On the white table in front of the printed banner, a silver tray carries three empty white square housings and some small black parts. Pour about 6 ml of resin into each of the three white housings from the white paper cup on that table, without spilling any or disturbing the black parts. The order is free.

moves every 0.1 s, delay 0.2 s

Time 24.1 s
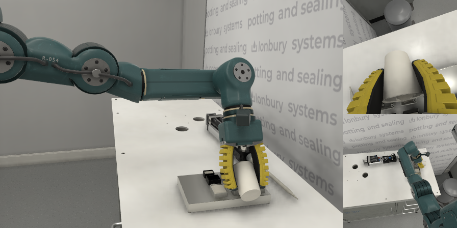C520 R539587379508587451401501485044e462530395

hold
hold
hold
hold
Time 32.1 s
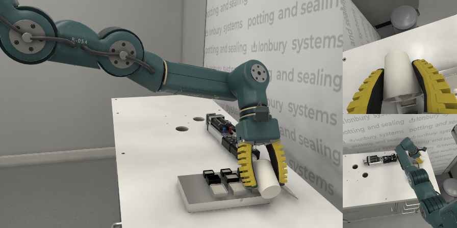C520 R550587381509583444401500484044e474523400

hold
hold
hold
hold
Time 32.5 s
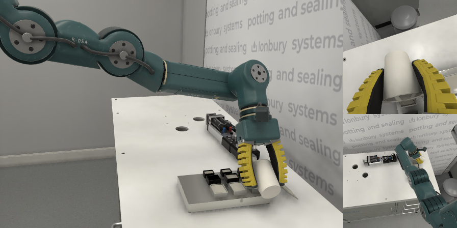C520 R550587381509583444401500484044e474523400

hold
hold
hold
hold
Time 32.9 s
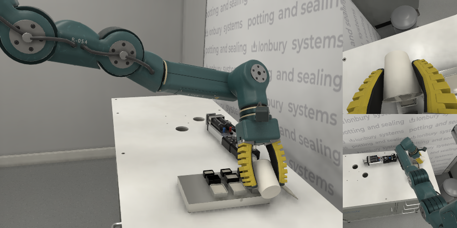C520 R550587381509583444401500484044e474523400

hold
hold
hold
hold
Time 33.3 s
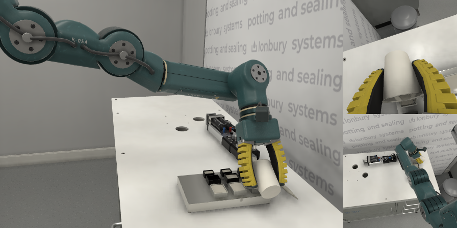C520 R550587381509583444401500484044e474523400

hold
hold
hold
hold
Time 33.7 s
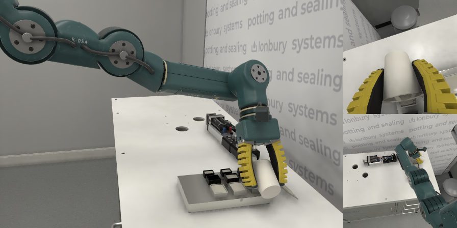C520 R550587381509583444401500484044e474523400

hold
hold
hold
hold
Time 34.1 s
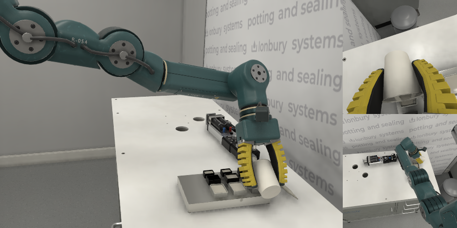C520 R550587381509583444401500484044e474523400

hold
hold
hold
hold
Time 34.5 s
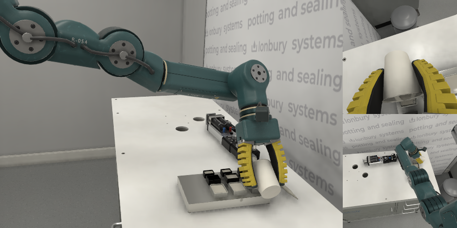C520 R550587381509583444401500484044e474523400

hold
hold
hold
hold
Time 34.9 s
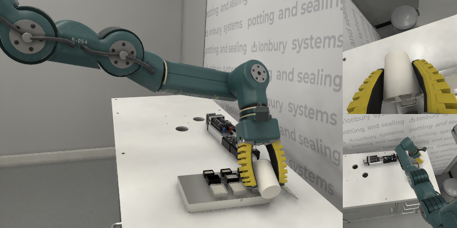C520 R550587381509583444401500484044e474523400

hold
hold
hold
hold
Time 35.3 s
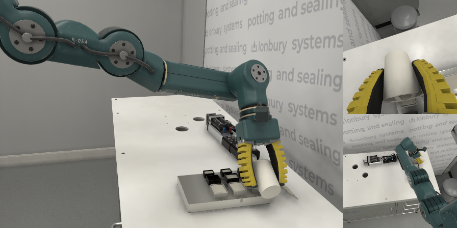C520 R550587381509583444401500484044e474523400

hold
R500500500500501501500
R500501500502501501500
R500501501505500501500
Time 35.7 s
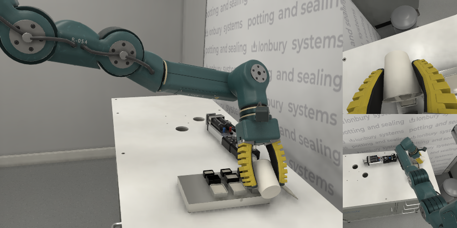C520 R550587381509583444401500484044e474523400

R499502500508500501500
R500502500509500501500
R501502500509500501500
R500502501508500502500
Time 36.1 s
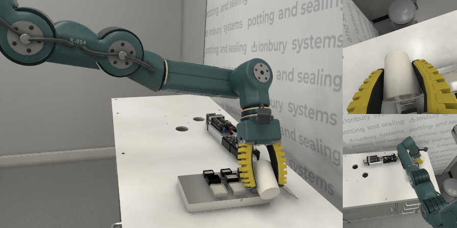C520 R550588381507586450401500485044e474523398

R500501501505500501500
hold
hold
hold
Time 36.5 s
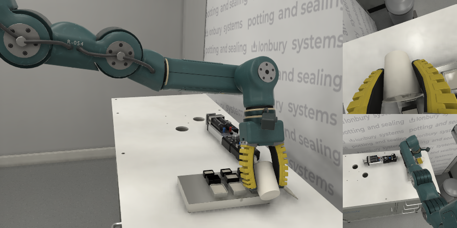C520 R550588381506591460401500485044e474523396

hold
hold
hold
hold
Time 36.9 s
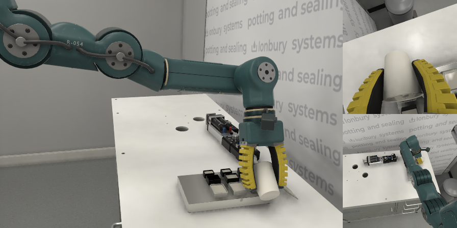C520 R550588381506591460401500485044e474523396

R500499500502500501500
R500497499504500501500
R501494499506500501500
R500491499509500501500
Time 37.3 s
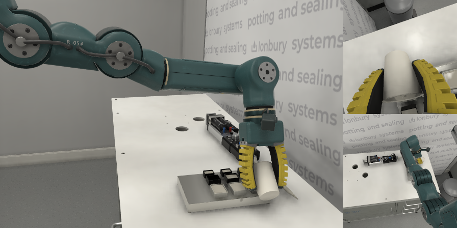C520 R550588381505592461401499485044e474523396

R501487499512500502500
R499486500515500503500
R491488508517500503500
R481490517518500503500
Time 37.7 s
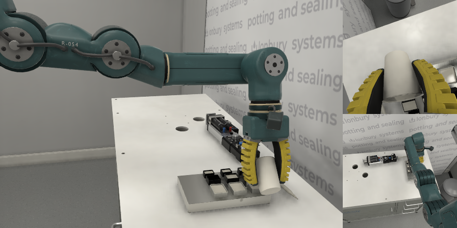C520 R550584381504597475401500485044e474522392

R469494528519500504500
R464496535519500504500
R460498539519500504500
R459498540519500504500
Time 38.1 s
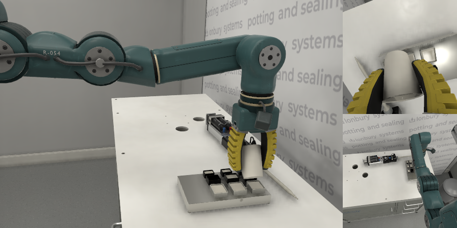C520 R541580390500600501401501484044e468524388

R459499540518500504500
R458500540517500504500
R458502540514500504500
R459503540512500503500
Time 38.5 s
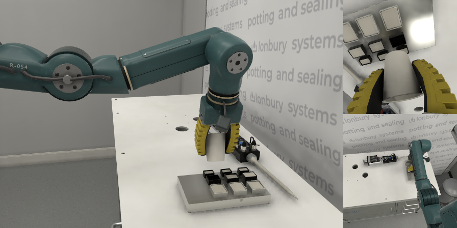C520 R524579406497596527401501484044e453531387

R459503540512500503500
R458503540512500503500
R459503540511500503500
R459504539511499503500
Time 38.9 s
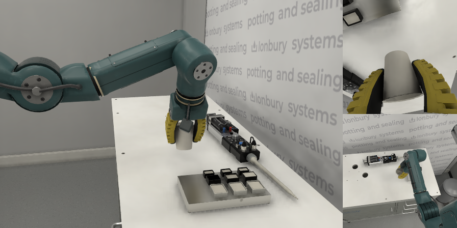C520 R507580423494590543401501484044e438536385

R461509537511500502500
R465515533509500502500
R474522524507500502500
R485526515505500501500
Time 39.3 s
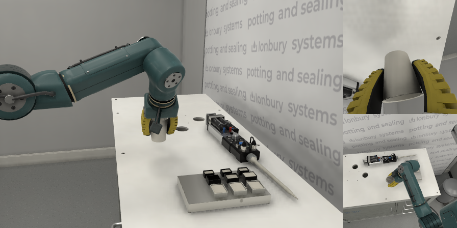C520 R490583439491582556401501484044e425540383

R492526507
R496521503
R499514501
R500510500
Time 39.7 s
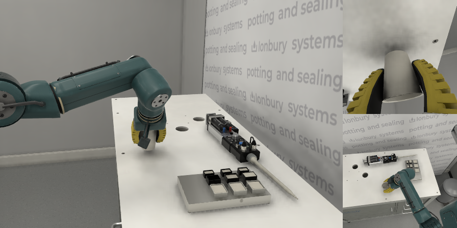C520 R484592445490579560401500484044e420543381

hold
hold
hold
hold
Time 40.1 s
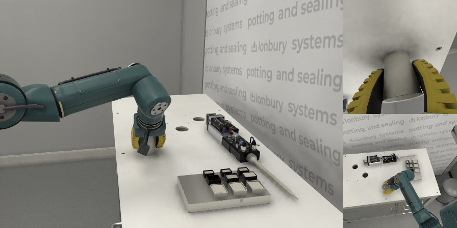C520 R484596445490579561401500484044e420544381

R500500500500500500526
hold
hold
hold
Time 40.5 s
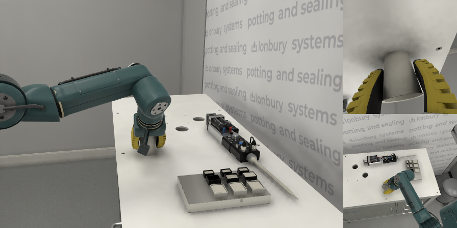C520 R484596445490579561401500484054e420544381

R500500500500500500503
R501498498
R501494496500500500506
R502488491
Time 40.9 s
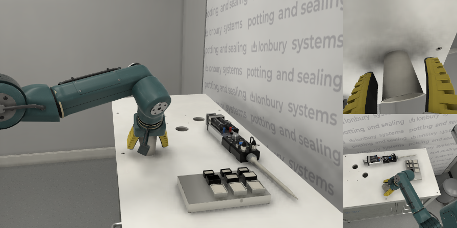C520 R484596445490579561401500484075e420544381

R502483487500500500510
R503478482
R504471480
R504467479
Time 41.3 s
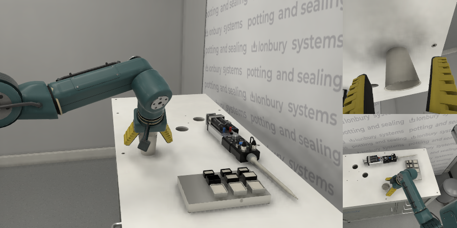C520 R485590441491579561401501484091e420543380

R503466481
R502470484
R502475487
R502482491
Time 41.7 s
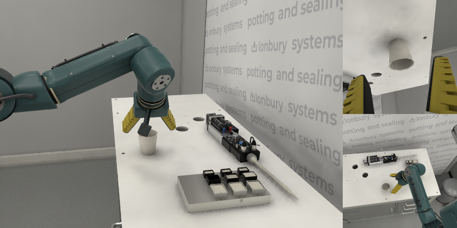C520 R486578433491579561401501484092e419540379

R502488494
R501494497
hold
hold
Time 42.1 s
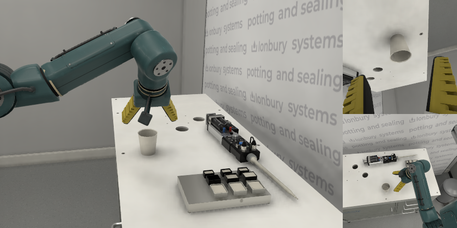C520 R487570429491579561401500484092e419538379

hold
hold
hold
hold
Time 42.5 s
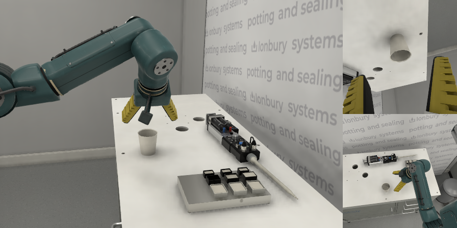C520 R487569429490579561401500484092e420538379

hold
hold
hold
hold
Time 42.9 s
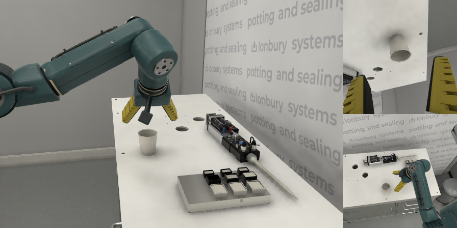C520 R487569429490579561401500484092e420538379

hold
hold
hold
hold
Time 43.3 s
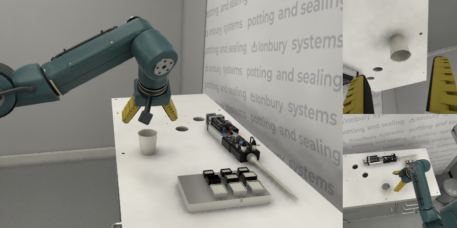C520 R487569429490579561401500484092e420538379

hold
hold
hold
hold
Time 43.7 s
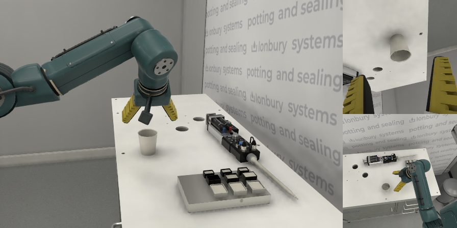C520 R487569429490579561401500484092e420538379

done
